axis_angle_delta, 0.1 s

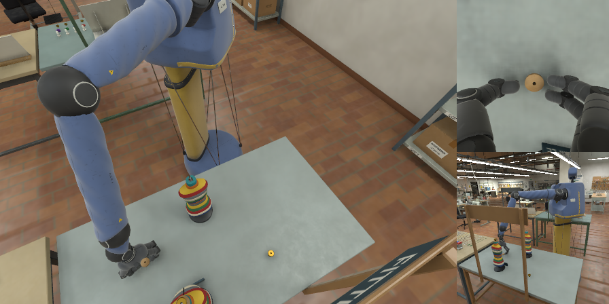R 69 -1042 15, 0 1 -100, 53 85 0, 45, tips 0 -34 158, 15 33 160, -15 34 160. Base. Camera 476 -1096 1076, -16 55 -82, 96 27 -1

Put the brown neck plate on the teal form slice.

position: 0.1 -0.1 -0.9; rotation: -0.96 -0.29 0.01 0.1; gripper: 4.6; thumb: 0.0 0.0 0.0; index: 0.0 0.0 0.0; middle: 0.0 0.0 0.1
base: 0.0 0.0 0.0
